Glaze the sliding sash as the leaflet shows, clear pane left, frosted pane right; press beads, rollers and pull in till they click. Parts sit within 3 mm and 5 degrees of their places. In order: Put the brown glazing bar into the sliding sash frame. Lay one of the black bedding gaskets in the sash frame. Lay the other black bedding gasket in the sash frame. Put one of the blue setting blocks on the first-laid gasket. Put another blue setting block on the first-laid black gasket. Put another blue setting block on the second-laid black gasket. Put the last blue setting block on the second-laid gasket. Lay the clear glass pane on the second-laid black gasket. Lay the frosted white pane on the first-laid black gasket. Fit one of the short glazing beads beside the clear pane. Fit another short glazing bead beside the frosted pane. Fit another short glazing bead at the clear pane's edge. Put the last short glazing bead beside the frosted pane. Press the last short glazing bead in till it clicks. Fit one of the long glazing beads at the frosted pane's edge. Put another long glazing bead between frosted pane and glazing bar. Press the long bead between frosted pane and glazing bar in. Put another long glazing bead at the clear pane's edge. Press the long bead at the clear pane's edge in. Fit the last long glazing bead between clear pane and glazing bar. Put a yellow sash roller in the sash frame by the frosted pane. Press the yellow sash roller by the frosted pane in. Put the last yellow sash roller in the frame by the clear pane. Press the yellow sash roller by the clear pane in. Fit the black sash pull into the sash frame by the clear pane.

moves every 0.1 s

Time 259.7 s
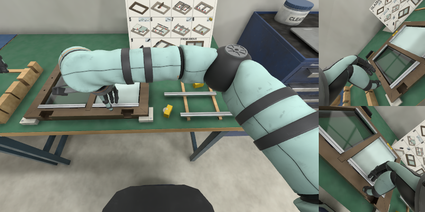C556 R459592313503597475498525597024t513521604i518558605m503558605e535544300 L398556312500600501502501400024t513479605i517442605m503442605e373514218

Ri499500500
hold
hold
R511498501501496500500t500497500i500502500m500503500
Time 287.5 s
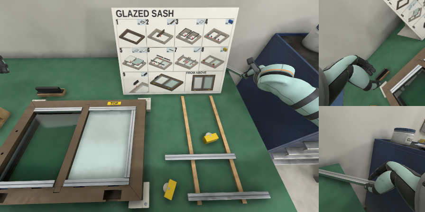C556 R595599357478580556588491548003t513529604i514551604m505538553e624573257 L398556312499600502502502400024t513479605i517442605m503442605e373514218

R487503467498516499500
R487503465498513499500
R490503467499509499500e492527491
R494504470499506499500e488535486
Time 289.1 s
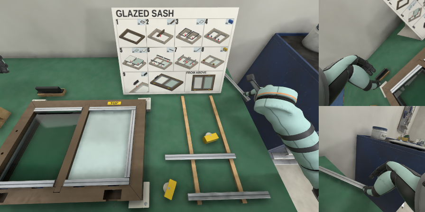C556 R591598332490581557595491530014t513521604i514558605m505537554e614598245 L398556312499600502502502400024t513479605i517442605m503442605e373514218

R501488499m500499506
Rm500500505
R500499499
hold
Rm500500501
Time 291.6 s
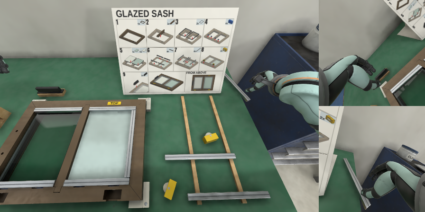C556 R590593336482592534558481580035t513515605i517563605m503562605e625583243 L398556312499600502502502400024t513479605i517442605m503442605e373514218

R498498504496483495500t500499500i500498500
R499498504496483494500t500500499
R499498504496484494500t501512498i500493499m500496499
R498498504496484494500t500502500i500499500m500501500
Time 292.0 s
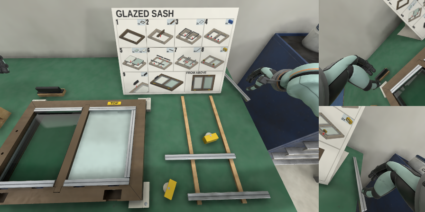C556 R589593338484596524534483593026t513520604i517558605m503559605e627577244 L398556312499600502502502400024t513479605i517442605m503442605e373514218

R498497504496483494500t500505500i500497500m500499500
R498497503496483494500t500497501i500503501m500502501
R498497503496483494500m500501500
R498498504496484494500
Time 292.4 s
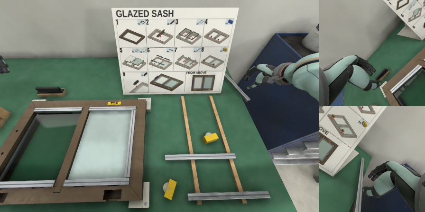C556 R588592339487598514510487599028t513519604i517559606m503560605e628573247 L398556312499600502502502400024t513479605i517442605m503442605e373514218

R498498504496484494500
R499498504497483494500
R499498504497482495500
R498499503497483496500
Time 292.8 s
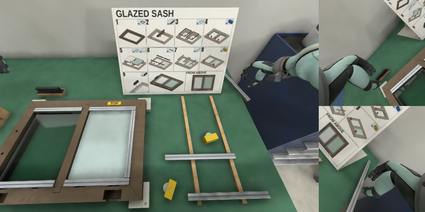C556 R588592341494600505480493598029t513519605i517560606m503561605e627570252 L398556312499600502502502400024t513479605i517442605m503442605e373514218

R497499502498483496500
R497498503498482496500
R498498504498482497500
R498499503499482497500
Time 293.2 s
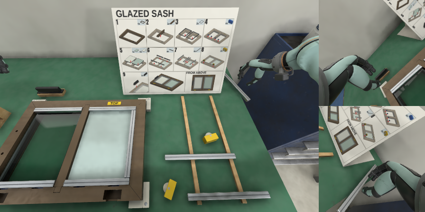C556 R587593343499600501454498589029t513519605i517560606m503561605e625570257 L398556312499600502502502400024t513479605i517442605m503442605e373514218

R498499503500482498500e492506513
R498499503500482499500
R499498503500482499500
R498498503500482499500
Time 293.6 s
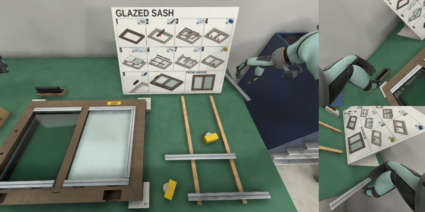C556 R587592345500600501431499572029t513519605i517560606m503561605e622571262 L398556312499600502502502400024t513479605i517442605m503442605e373514218

R498499503500482499500
R499499503500482500500 L500499499
R499498503500483500500
R498499503500483500500
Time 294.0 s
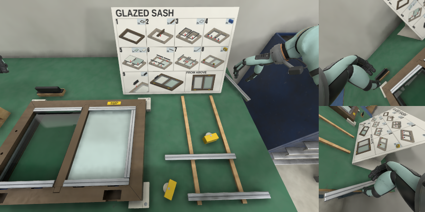C556 R586592346500600501415500553029t513519605i517560606m503561605e618571268 L398556312499600502502502400024t513479605i517442605m503442605e373514218

R499499504500482500500
R498498504500482500500
R498498503500482499500
R498498503500482499500
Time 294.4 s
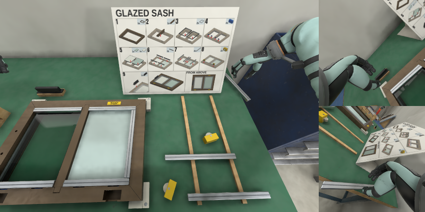C556 R586593349500600501403500524029t513519605i517560606m503561605e613569276 L398556312499600502502502400024t513479605i517442605m503442605e373514218

R499498502500482500500
R499499502500482500500
R499499503501482500500
R498499503501482500500
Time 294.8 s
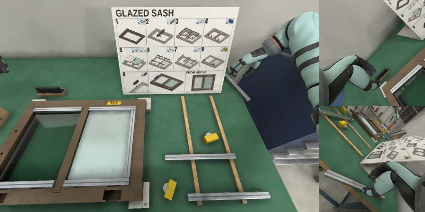C556 R585593350499600501400499496029t513519605i517560606m503561605e606565283 L398556312499600502502502400024t513479605i517442605m503442605e373514218

R499499503500482499500
R499502502500482499500
R498507502500484499500
R498511501500489499500
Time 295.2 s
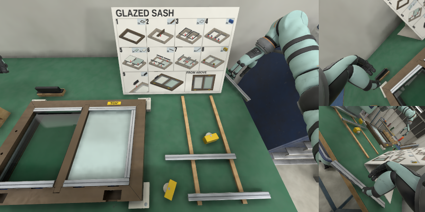C556 R585596352499600501404499470029t513519605i517560606m503561605e598561291 L398556312499600502502502400024t513479605i517442605m503442605e373514218

R498512500500494500500
R499507499500497500500
R500501498
hold
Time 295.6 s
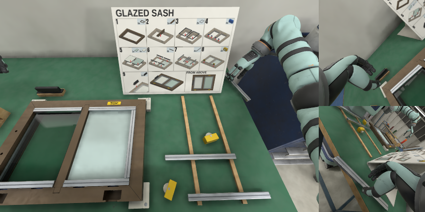C556 R584599352499600501406499466029t513519605i517560606m503561605e595561292 L398556312499600502502502400024t513479605i517442605m503442605e373514218

hold
R500504498
R500509499500500499500
R500511499
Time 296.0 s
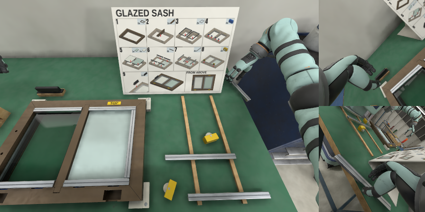C556 R584602353500600501406500466029t513519605i517560606m503561605e594562292 L398556312499600502502502400024t513479605i517442605m503442605e373514218

R500510498499500499500t500503500i500495500m500498500
R501506498500501500500t500509500i500490500m500492500
R501500498502500500500t500512500i500493499m500488500
R501498498502500500500t500505500i500492499
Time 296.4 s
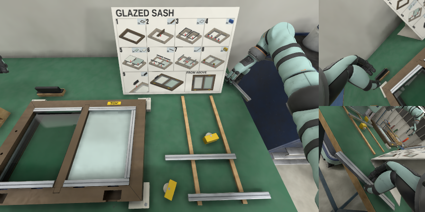C556 R585604352500600501406501467016t513525605i517553606m503554605e594564292 L398556312499600502502502400024t513479605i517442605m503442605e373514218

Rt500502500m500495500
Rt500504498i500497499m500500499
R500498497t501511496i500495498m500499498
R498493491500504501500t501517494i500492497m500497498
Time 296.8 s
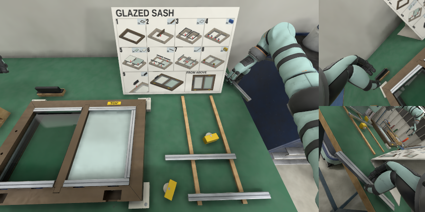C556 R585604352500600502405501468012t513527604i518551605m503552605e595564292 L398556312499600502502502400024t513479605i517442605m503442605e373514218

R496486483500508501500i500491497
R493478476500510502500
R489472473500512503500t501514496i499490497m501495498
R487470472499512503500e524503476
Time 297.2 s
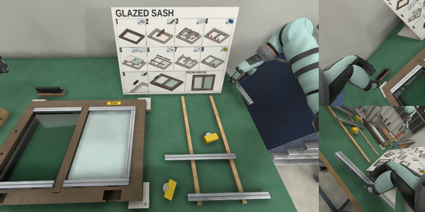C556 R580594342499600503401499484011t513528604i518551605m504552605e608568280 L398556312499600502502502400024t513479605i517442605m503442605e373514218

R487469473499511503500
R486467474499510503500
R486466475499509503500
R486467476499509503500
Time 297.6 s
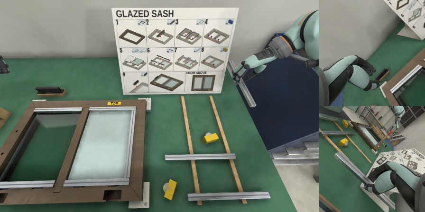C556 R574581331496600503400496499011t513528604i517551606m504552605e617566271 L398556312499600502502502400024t513479605i517442605m503442605e373514218

R484468479499507503500
R480468488499500503500
R476469496499493503500
R475471503499489503500
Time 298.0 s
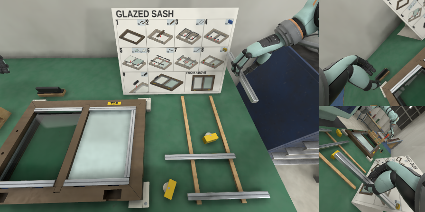C556 R566569328493600502400493498011t513528604i517551606m504552605e618560272 L398556312499600502502502400024t513479605i517442605m503442605e373514219

R476473507500488503500
R481479506500490502500
R487486503500493502500
R494492500
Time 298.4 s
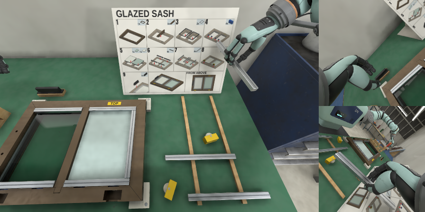C556 R557560330489599500402489482011t513528604i517551606m504552605e612554281 L398556312499600502502502400024t513479605i517442605m503442605e373514218

hold
hold
hold
Rt502514495
hold
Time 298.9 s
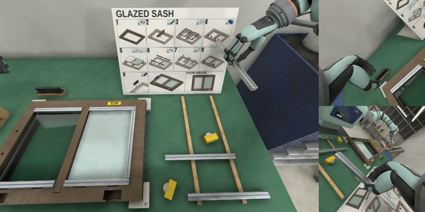C556 R557560330489599500402489483011t513528604i517551606m504552605e611554281 L398556312499600502502502400024t513479605i517442605m503442605e373514218

B499502500
B495506500
B490512500
B484519500
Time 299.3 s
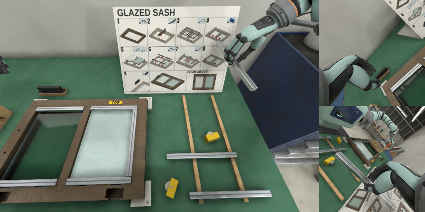C556 R557560330489599499402489483011t513528604i517551606m504552605e610554280 L398556312499600501502501400024t513479605i517442605m503442605e372514217

B478526499
B474532499
B470537500
R499499499500499500500 B465541500
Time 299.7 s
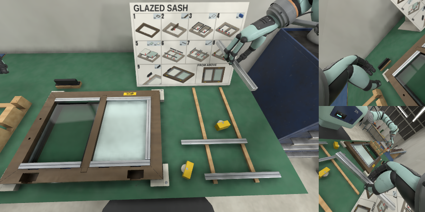C556 R557560330489599500402489483011t513528604i517551606m504552605e611554281 L398556312499600502502502400024t513479605i517442605m503442605e372514217

B462545499
B460548499
B458550500
B457552500
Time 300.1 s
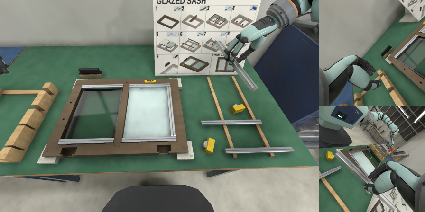C556 R557560330489599500402489482011t513528604i517551606m504552605e611554281 L398556312499600502502502400024t513479605i517442605m503442605e373514218

B456553499
R499498500 B456552499
B458551500
B460549500
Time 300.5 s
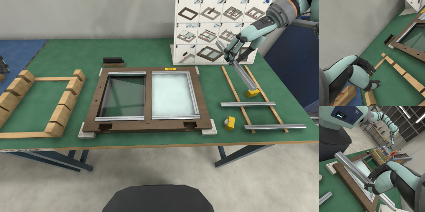C556 R557560330489599500402489482011t513528604i517551606m504552605e611554282 L398556312499600502502502400024t513479605i517442605m503442605e373514219

B462545499
B465541499
Rt503513496i500490496 B469538500
B473533500
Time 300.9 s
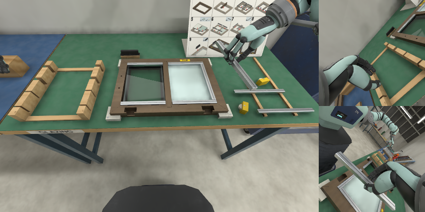C556 R557560331489599500402489482011t513528604i518551606m504552605e611554282 L398556312499600502502502400024t513479605i517442605m503442605e373514219

B477527500
B483520500
B489514500
B494507500
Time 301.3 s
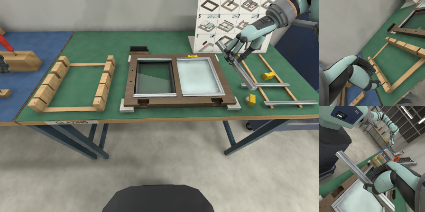C556 R557560331489599500402489482011t514527604i518551605m504551605e612555283 L398556313500600502502502400024t513479605i517442605m503442605e374515220

hold
hold
hold
hold
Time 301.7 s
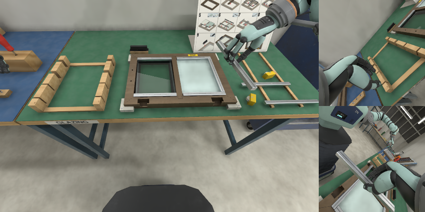C556 R557560330489599499402489482011t514527604i518551605m504551605e610554281 L398556312499600501502501400024t513479605i517442605m503442605e372514218

hold
R493505504500502500500
R487513512500504500500t500514495
R479522520500506500500
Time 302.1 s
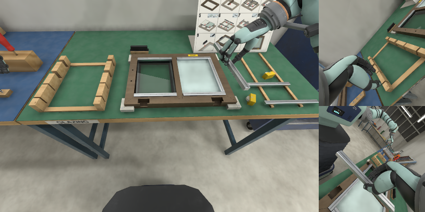C556 R554563333489599500402489485011t514527604i518551605m504551605e609557284 L398556312499600502502502400024t513479605i517442605m503442605e373514219

R473529525500508500500
R470532527501508501500
R469532527501506503500
R469531527501504504500
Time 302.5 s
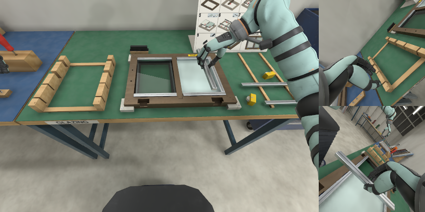C556 R541577345487599500401487495011t513527604i518551605m504551605e597566290 L398556312499600502502502400024t513479605i517442605m503442605e373514218

R470530527501503505500
R473528524501502505500
R477525520501501505500
R485518513501500504500
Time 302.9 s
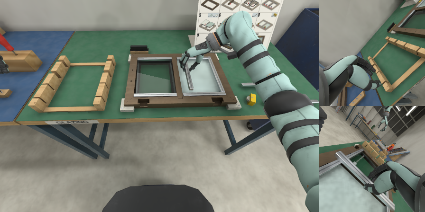C556 R529590357480598500402480498011t513527604i518551605m504551605e583572295 L398556312499600502502502400024t513479605i517442605m503442605e373514218

R492512506
R497506501
hold
R501498499
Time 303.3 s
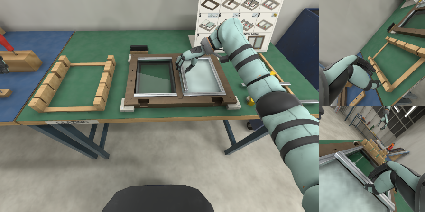C556 R527594359478598501402478498011t513527604i518551605m504551605e580573295 L398556312499600502502502400024t513479605i517442605m503442605e373514218

hold
R501499499501500501500
R502501501501500502500
R503503504502501502500
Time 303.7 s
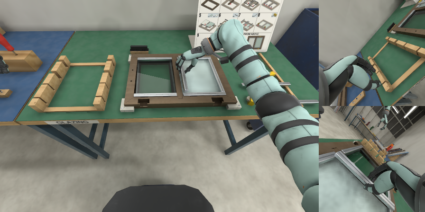C556 R527595359476597502403477498011t513527604i518551605m504551605e580574295 L398556312499600502502502400024t513479605i517442605m503442605e373514218

R503504503
R502504500501500501500
R500502498
R499500496t502514495
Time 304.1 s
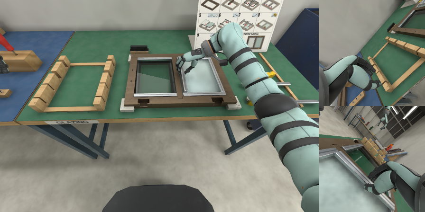C556 R527597360475597503403475497011t513527604i518551605m504551605e580575295 L398556312499600502502502400024t513479605i517442605m503442605e373514218

R500500497499500500500
R501502499498500500500t502511497i499493498m500497499
R501502500498500500500t500504499i500498499m500499499
Rt500499500i500501500m500501500
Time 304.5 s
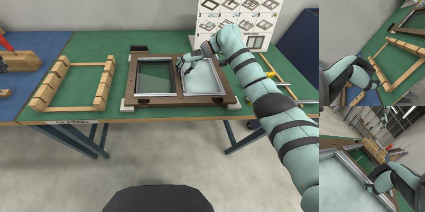C556 R527598360475597501403475498013t514527604i518552605m504552605e579575295 L398556312499600502502502400024t513479605i517442605m503442605e373514218

Rt500499500i500501500m500501500
R500499498t500498500i500502500m500502500
R498499499t500498500i500502500m500503500
R496497499t500496500i500505500m500505500
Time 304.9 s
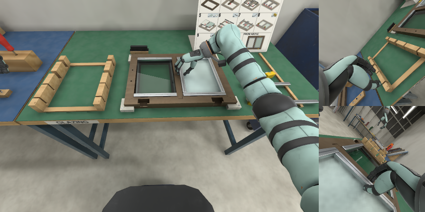C556 R526598360476597501403476498018t514524605i518554605m504555605e579575295 L398556312499600502502502400024t513479605i517442605m503442605e373514218

R499493499t499496500
R502489499
R497488499
R491490499
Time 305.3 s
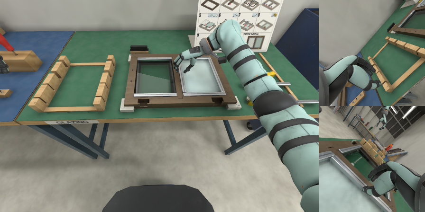C556 R525595360476597501403476498024t513521605i518558605m504558605e579573296 L398556312499600502502502400024t513479605i517442605m503442605e373514218

R491497499
R495503499
R498505498m499500500
R500505498
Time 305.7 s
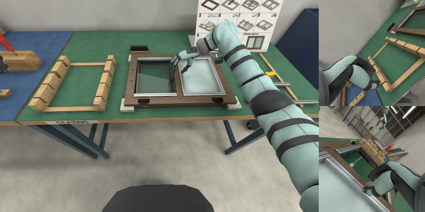C556 R523595360476597501403476498025t512521604i518558605m504558605e577573296 L398556312499600502502502400024t513479605i517442605m503442605e373514218

hold
hold
R500498499
R501492499
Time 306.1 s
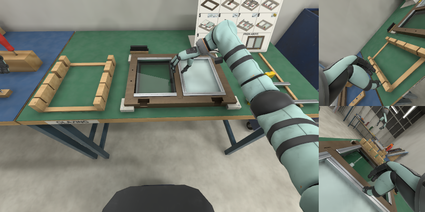C556 R523595360476597501403476498025t512521604i518558605m503558605e577573296 L398556312499600502502502400024t513479605i517442605m503442605e373514218

R501488499t501500500
R502487498
R502491498
hold
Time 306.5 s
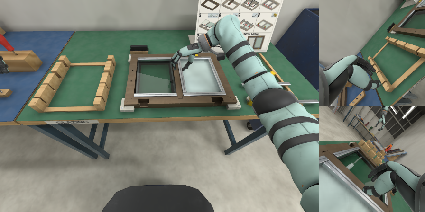C556 R523591360476597501403476498025t513521604i518558605m503558605e578572297 L398556312499600502502502400024t513479605i517442605m503442605e373514218

hold
hold
R510499496500504500500t500497500i500503500m500503500
R522499491499508499500
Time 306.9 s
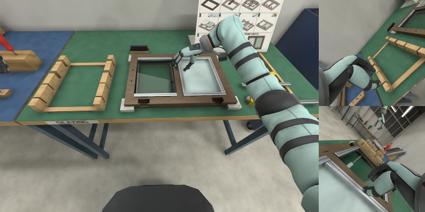C556 R526591359476597502403476502027t513520604i518559605m503559605e580573296 L398556312500600502502502400024t513479605i517442605m503442605e373514218

R533498487498512499500
R540498485498516498500
R543499484498517498500
R544500484498517498500
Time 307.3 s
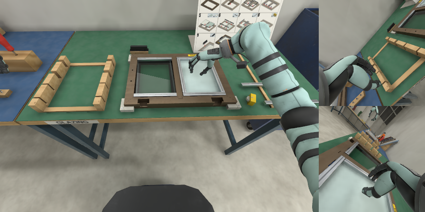C556 R541591354479598504405479523030t513518604i518561605m503561605e597577286 L398556312499600502502502400024t513479605i517442605m503442605e373514218

R544500484497517498500
R545500484497517498500e531503471
R544500484498517498500
R543500484498517498500
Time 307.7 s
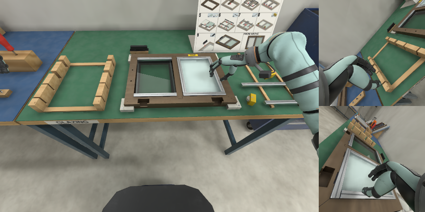C556 R560592347484598506414483548030t513518604i518561605m503561605e612578272 L398556312499600502502502400024t513479605i517442605m503442605e373514218

R544499484497516498500
R545499485497517498500
R544499486497517498500 L500499499
R543500486497517498500
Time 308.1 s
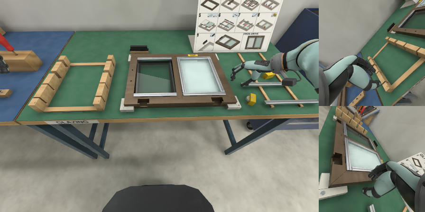C556 R582592340489599506432488572030t513518604i518561605m503561605e623574258 L398556312499600502502502400024t513479605i517442605m503442605e373514218

R542500487498517497500e514492474
R541500487498517497500
R541500486498517498500
R542500485498517498500
